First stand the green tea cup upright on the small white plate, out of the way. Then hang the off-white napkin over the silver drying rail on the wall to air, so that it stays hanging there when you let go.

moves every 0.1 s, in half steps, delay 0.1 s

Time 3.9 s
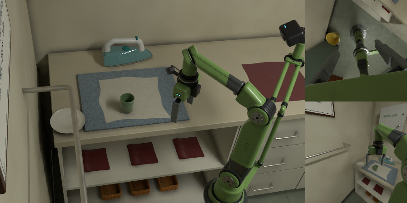C544 R542755503500600500552500585104

hold
R496510513503498505500
R490524532508496513500
R482542555514494523500
R473554571516492528500
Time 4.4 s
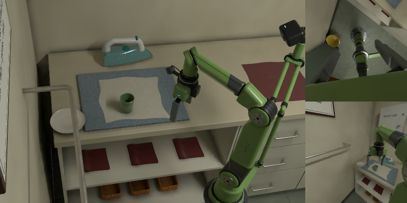C544 R541758507494600503551500586104

R469562583519492533500
R467564588520492536500
R464566591520492536500
R462568591519490533500
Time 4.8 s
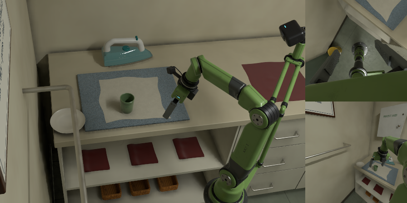C544 R533772526469594515545501589104

R464570591517490533500
R464572591517492533500
R465572590515492532500
R463574589516492530500
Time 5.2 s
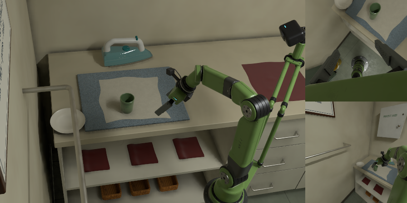C544 R527784541450584521540501592104

R465574590514494528500
R466574588512494527500
R468574586510494526500
R468574586511494525500
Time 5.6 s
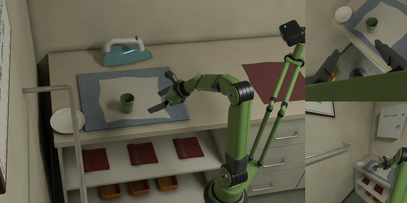C544 R520799558434571524535501594104

R466574586512496523500
R465574583510496522500
R465576583508496521500
R465576581508494521500
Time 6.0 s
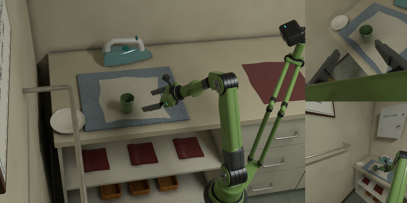C544 R512816577422558525532501595104

R469566572507496517500
R475554559506496514500
R481534538
hold
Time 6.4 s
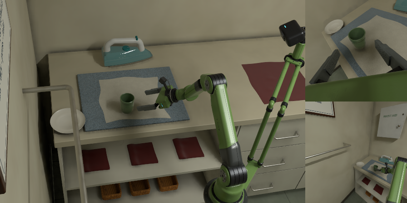C544 R508827588417550525529500596104

R497502503
hold
hold
R472512508
R446524518
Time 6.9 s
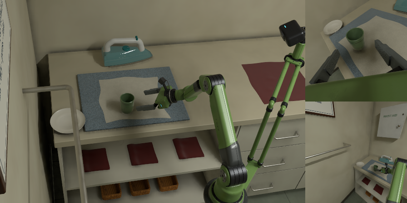C544 R506828590416549525529500596104

R423534524
R421536525
R428536521
R444530518
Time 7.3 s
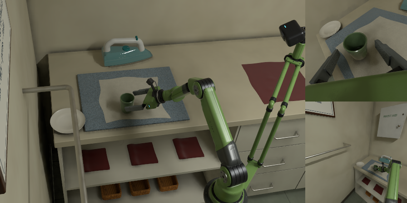C544 R490835594416549525529500596104

R469518511
hold
hold
R500500500502500501460
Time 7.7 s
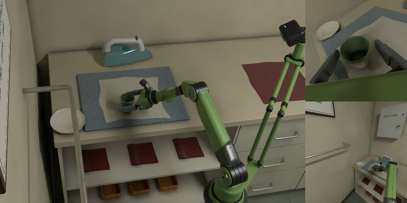C544 R486838596416549525529500596104

R500500500500500500460
R500500500499500502460
hold
R500500500500500500461
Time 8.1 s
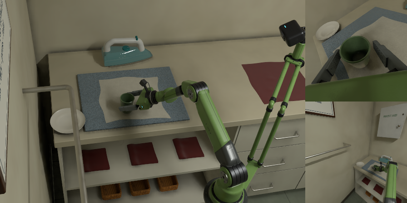C544 R487838596416548525529500596080

hold
hold
hold
R500496500
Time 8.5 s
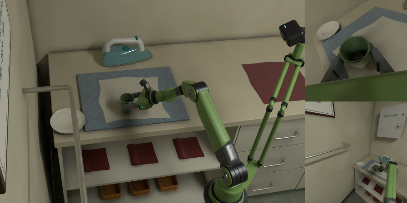C544 R486838596416549525529500596064

R496476499
R489456496
R475446492
R468452490
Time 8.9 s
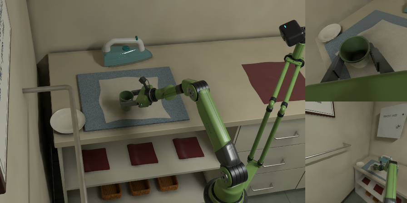C544 R485832595416549525529500596064

R475468492
hold
R500498500
hold
hold
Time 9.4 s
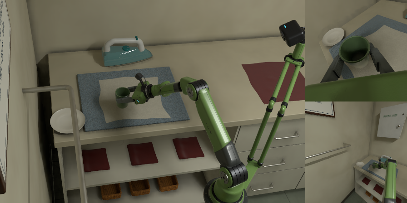C544 R481827594416549525529500596064

R473500491500502500500
R443498482
R413498470500504500500
R401494468
R392496463500504500500
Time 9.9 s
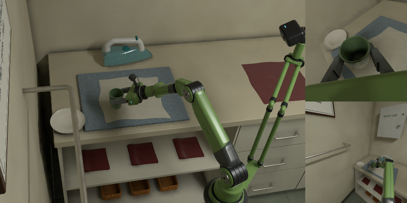C544 R472827591417549526530500595064

R392496463500504500500
R390496463502504501500
R388496462501504503500
R390496463499504502500
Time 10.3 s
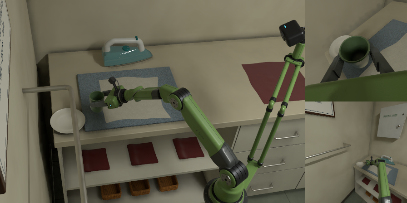C544 R450826583417549528532500595064

R394498464500504500500
R407510470500504500500
R425524478
R442536484
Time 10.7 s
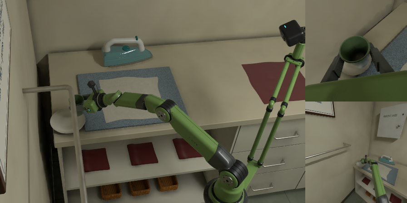C544 R428828575418549531535500594064

R464544488500502500500
R485542495
R494526498
hold
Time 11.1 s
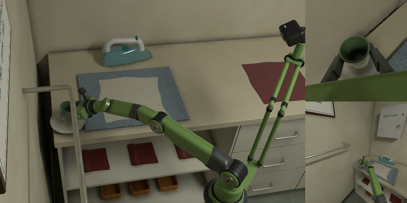C544 R421835573419549531536500593064

hold
hold
R501500503
R499506502
R499510502
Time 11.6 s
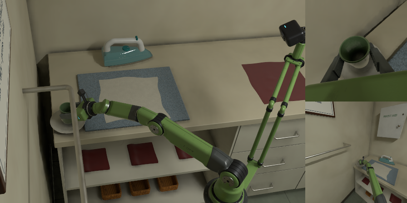C544 R421836573419549531536500593064

R500512500
R500512500
R500514500
R500512500
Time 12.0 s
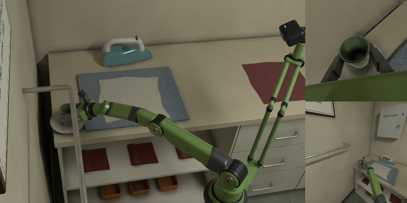C544 R421839573419549531536500593064

R500510500
R500500500
hold
hold
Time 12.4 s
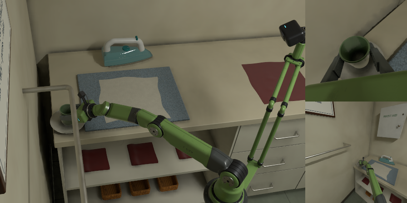C544 R421839573418548531536500593064

hold
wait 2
R500500500500500500529
hold
hold
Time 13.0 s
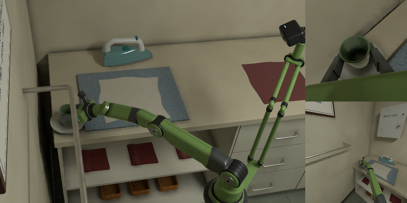C544 R421839573418549532536500593064

hold
hold
hold
hold
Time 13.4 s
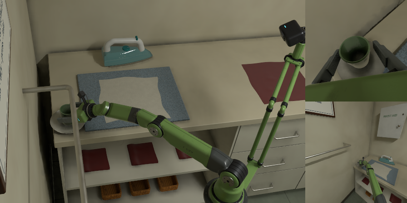C544 R421839573418549531536500593093

hold
R521484492498500493500
R543466482495500484500
R567444473491500476500
R582444467489500469503
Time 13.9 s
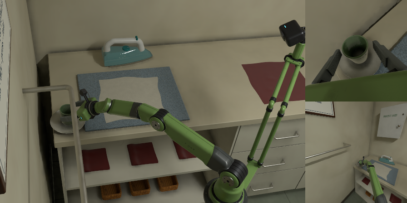C544 R426835571422555530536500593093

R591450477495500465503
R594464490500500462495
R590486508504498461500
R586500519508498461489
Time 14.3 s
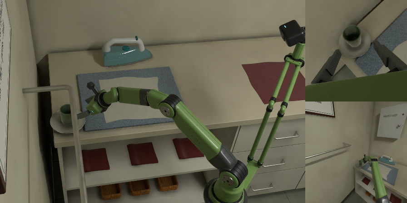C544 R443826568436572529535494593095

R583512529510496461500
R580514532510494461496
R581518535508492463500
R583516535506490462497
